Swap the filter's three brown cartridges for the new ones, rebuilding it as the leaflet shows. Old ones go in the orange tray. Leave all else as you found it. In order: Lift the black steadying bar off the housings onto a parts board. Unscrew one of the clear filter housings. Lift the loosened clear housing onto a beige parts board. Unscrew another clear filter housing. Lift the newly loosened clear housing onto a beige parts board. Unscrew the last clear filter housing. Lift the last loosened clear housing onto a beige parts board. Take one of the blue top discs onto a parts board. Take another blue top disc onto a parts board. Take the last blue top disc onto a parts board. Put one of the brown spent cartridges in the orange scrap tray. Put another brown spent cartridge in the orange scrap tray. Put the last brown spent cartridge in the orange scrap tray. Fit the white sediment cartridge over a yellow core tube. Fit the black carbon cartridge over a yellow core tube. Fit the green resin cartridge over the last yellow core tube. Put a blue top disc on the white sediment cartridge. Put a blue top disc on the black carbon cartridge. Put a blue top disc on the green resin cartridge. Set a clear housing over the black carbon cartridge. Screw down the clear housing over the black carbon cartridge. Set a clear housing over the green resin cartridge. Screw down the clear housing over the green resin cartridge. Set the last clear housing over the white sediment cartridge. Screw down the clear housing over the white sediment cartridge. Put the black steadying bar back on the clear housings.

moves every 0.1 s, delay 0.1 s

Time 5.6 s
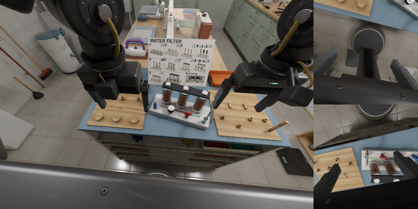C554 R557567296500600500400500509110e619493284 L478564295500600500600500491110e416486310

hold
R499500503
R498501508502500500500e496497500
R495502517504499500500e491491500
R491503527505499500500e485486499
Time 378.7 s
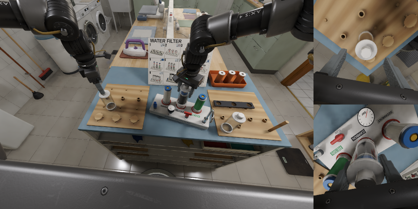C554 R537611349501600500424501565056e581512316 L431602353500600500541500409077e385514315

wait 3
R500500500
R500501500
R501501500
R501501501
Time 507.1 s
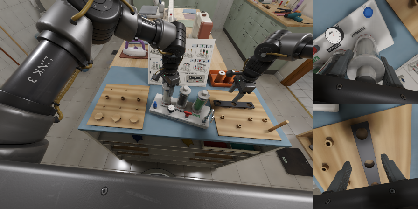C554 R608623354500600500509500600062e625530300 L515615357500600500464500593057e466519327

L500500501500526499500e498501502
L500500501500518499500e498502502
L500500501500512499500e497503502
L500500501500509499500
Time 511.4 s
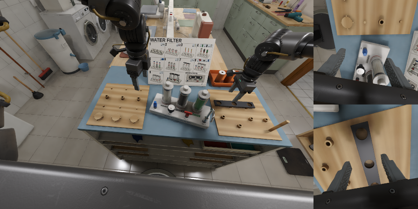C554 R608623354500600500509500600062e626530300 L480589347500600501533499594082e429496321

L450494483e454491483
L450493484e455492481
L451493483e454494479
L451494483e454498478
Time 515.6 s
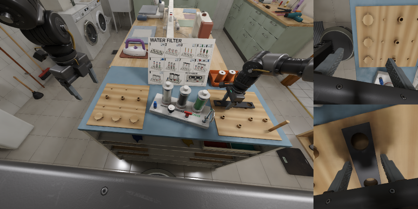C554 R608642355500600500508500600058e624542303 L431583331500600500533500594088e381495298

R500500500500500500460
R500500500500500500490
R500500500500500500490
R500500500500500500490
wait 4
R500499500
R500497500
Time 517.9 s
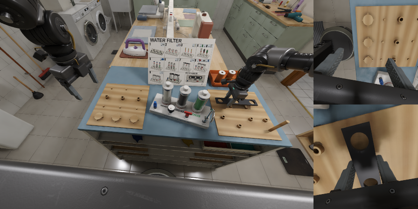C554 R608636355500600500508500600043e625538302 L431583331500600500533500594088e381495298

R499489499
R499486499
R498481499
R497476499500501500500
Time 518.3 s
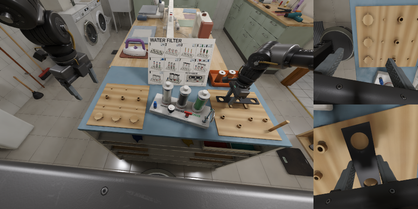C554 R608632354500600500508500600043e625536302 L431583331500600500533500594088e381495298

R496471499
R495469499
R492467499499501500500
R490467499
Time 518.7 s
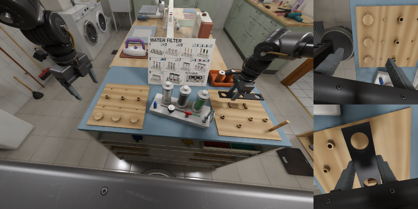C554 R606621354500600501509499600043e626530300 L431583331500600500533500594088e381495298

R486466499500502500500
R483466499500502500500
R479466499500503500500e488478500
R476468499499503500500e484474501
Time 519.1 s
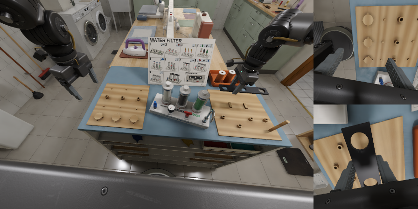C554 R601607354500600500512500599043e624523299 L431583331500600500533500594088e381495298

R474472499500503500500e482473502
R471475499500503500500
R468481498500503500500
R466486499500504500500
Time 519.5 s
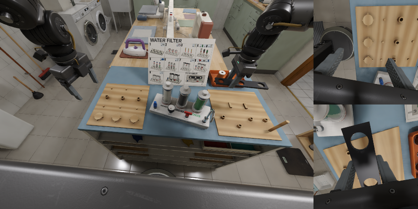C554 R590597354500600500517500599043e617513300 L431583331500600500534500594088e381495298

R463492500500504500500e479491509
R460496500500504500500e474488510
R458498500500503500500e473490510
R456498499500503500500
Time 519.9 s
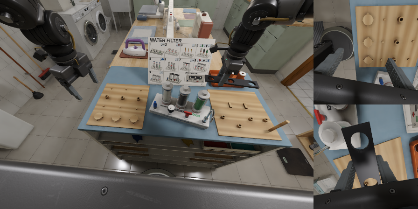C554 R575594354500600500522500598043e609509303 L431583331499600500533500594088e381495298

R457498499500504500500
R458498499500504500500
R459499499500504500500
R459499499500504500500
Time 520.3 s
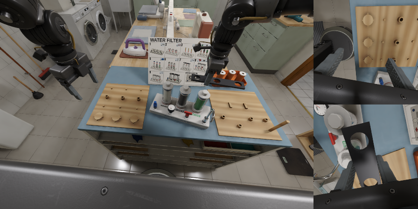C554 R558593353500600500527500596043e599507308 L431583331500600500533500594088e381495298

R460499500500503500500
R462500500500503501500
R465502500500503501500
R469504500500503500500
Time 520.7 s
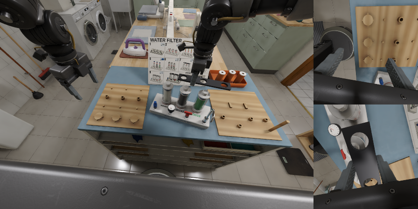C554 R542593354500600500532500595043e587508312 L431583331500600500533500594088e381495298

R473505500500502500500
R476505500
R480506500500501500500
R484506500
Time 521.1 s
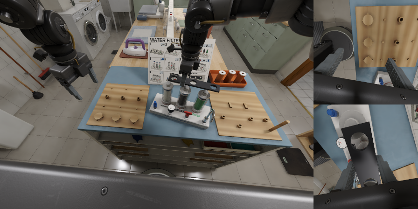C554 R531595354500600500534500594043e578510315 L431583331500600500533500594088e381495298

R487506500
R490504500
R493503499
R496502499
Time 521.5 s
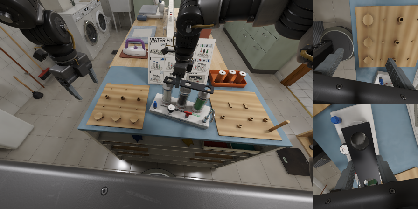C554 R526597354500600500534500594043e574512316 L431583331500600500533500594088e381495298

hold
R500500500500501500500
hold
hold
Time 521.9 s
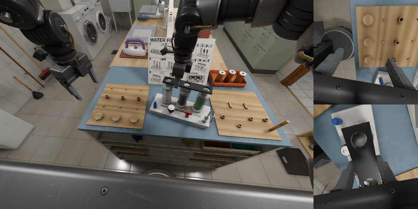C554 R526597354500600500535500594043e573512317 L431583331500600500533500594088e381495298

hold
R500500499
hold
R500501499500499500500
R500502499
R500503499
R500503499500499500500
hold
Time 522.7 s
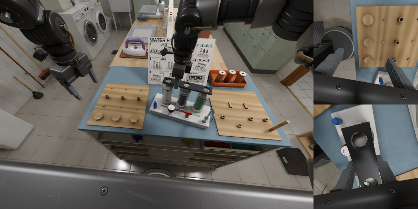C554 R526598353500600500535500594043e573512317 L431583331500600500533500594088e381495298

R500501499
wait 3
R500500500
R500501500
hold
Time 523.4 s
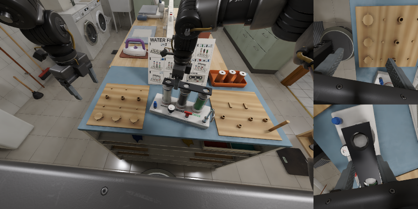C554 R526599353500600500534500594043e573513317 L431583331500600500533500594088e381495298

R500502500
R500502500
R500502500
R500502500
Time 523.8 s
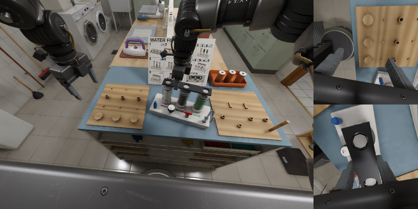C554 R526600353500600500534500594043e573513317 L431583331500600500533500594088e381495298

R500502500
R500502500
R500502500
R500502500
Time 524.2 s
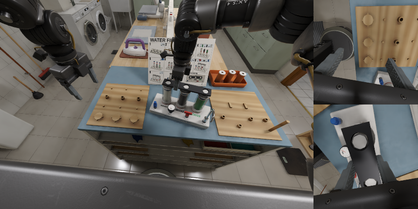C554 R526601353500600500534500594043e573514318 L431583331500600500533500594088e381495298

R500502500
R500502499
R500503499
hold
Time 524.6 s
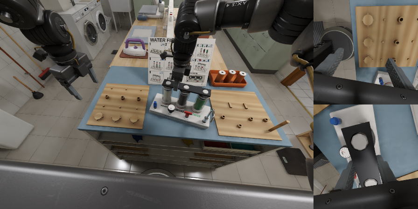C554 R525602353500600500534500594043e573515318 L431583331500600500533500594088e381495298

R501502500
R500502500
R500502500
R500502500
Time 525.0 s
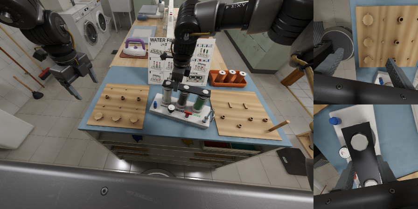C554 R525603353500600500534500594043e573515318 L431583331500600500533500594088e381495298

R501502500
R501503500
R500502500
R500502499
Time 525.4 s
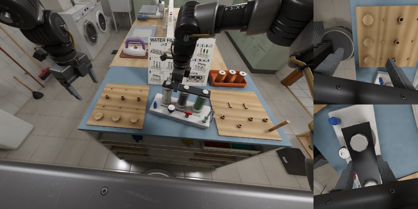C554 R526604353500600500534500594043e573516318 L431583331500600500533500594088e381495298

R500502499
R500500500
hold
hold
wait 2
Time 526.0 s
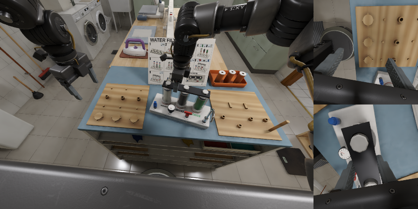C554 R526604354500600500534500594043e573516318 L431583331500600500533500594088e381495298

hold
R500500499500500500517
hold
hold
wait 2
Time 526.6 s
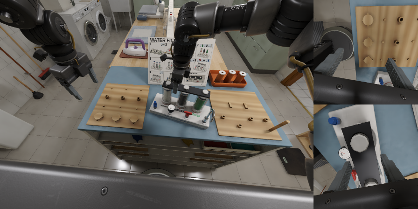C554 R526604353500600500534500594060e573516318 L431583331500600500533500594088e381495298

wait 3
R500497500
R500493500500500500505
R501486500
R501481499500500500509
R505474497e502476489
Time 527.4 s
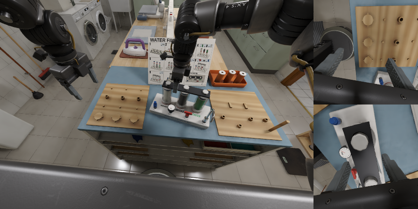C554 R526602353500600500534500594065e573515318 L431583331500600500533500594088e381495298

R510468494e506470485
R519468489500499500500
R527473484500498500505
R538481479500496500500
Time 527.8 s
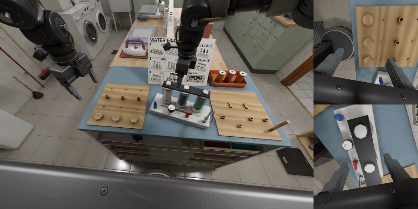C554 R529590351500600500533500594072e576505313 L431583331500600500533500594088e381495298

R544488476500495500503
R548493474499495500500
R548494473499495500500
R548496472499494500500
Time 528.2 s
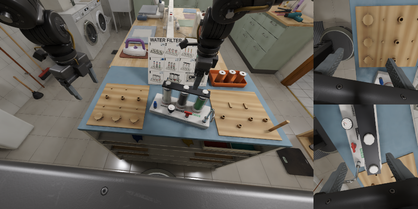C554 R545584342500600501528499596080e593500305 L431583331500600500533500594088e381495298

R547496473500494500505e544495472
R547496472500494500500
R548495472500495500500e540495465
R548496472499495499500e538497464
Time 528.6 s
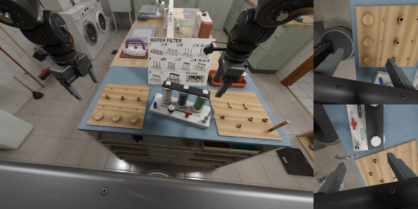C554 R564583331500600501520499598085e612499294 L431583331500600500533500594088e381495298

R546496473499495499500e536500464
R542496475499495500500e533504466
R536497479499496500505
R527498485500497499500
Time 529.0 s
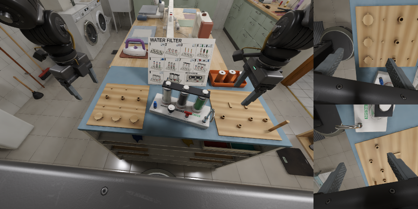C554 R582581320500600500513500599085e627499279 L431583331500600500533500594088e381495298

R517498490500498499500e510499484
R508499495e503496491
R502499499499500500497
R500500500
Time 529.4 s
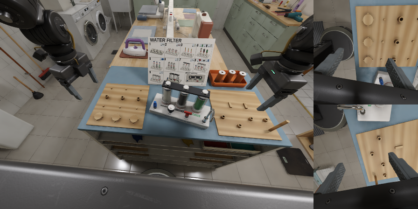C554 R590580316500600500510500600090e632499272 L431583331500600500533500594088e381495298

R500500500500500500500
R501500500500500500507
hold
R500500500
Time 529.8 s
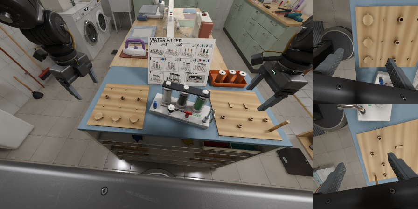C554 R590580316500600500510500600087e633499272 L431583331500600500533500594088e381495298

hold
hold
hold
hold
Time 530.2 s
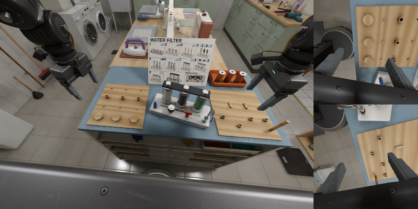C554 R590580316500600500510500600087e633499272 L431583331500600500533500594088e381495298

hold
hold
hold
hold
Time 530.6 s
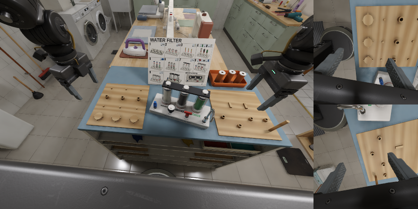C554 R590580316500600500510500600087e633499272 L431583331500600500533500594088e381495298

hold
hold
hold
hold
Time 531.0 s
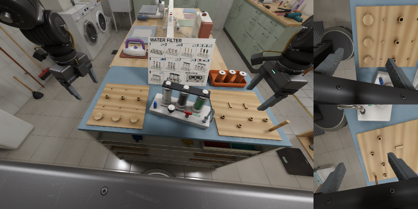C554 R590580316500600500510500600087e633499272 L431583331500600500533500594088e381495298

done
